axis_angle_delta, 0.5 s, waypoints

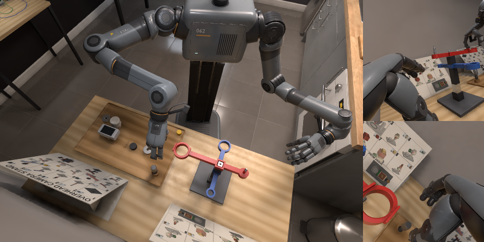R 555 -188 276, 1 0 -100, 98 -18 1, 60, tips 17 8 124, 27 85 125, 6 85 125, -13 40 67. L 494 353 209, 15 -73 -67, -68 41 -61, 96, tips 17 13 122, 29 -106 123, 6 -107 125, -18 -107 121. Base. Camera 842 -93 976, -51 -3 -86, -8 100 1

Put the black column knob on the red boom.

right position: -5.8 -13.1 -13.0; rotation: -0.06 0.05 1.00 5.2; gripper: 6.0; thumb: 0.0 0.1 0.0; index: 0.0 -0.1 0.0; middle: 0.0 0.0 0.0; ring: 0.0 0.0 -0.1
left position: 0.0 0.0 0.0
base: 0.0 0.0 0.0
